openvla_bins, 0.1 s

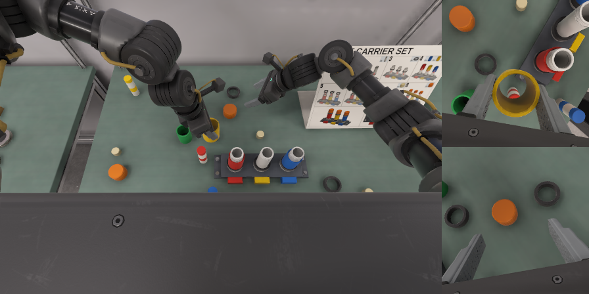R 116 -188 730, -56 11 82, 40 -83 39, 85. L -30 -57 596, 32 29 90, 31 87 -39, 51. Base. Camera 713, 0 -41 -91

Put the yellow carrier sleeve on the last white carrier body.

119 116 140 128 130 134 197 145 131 122 128 128 125 95 128 128 128
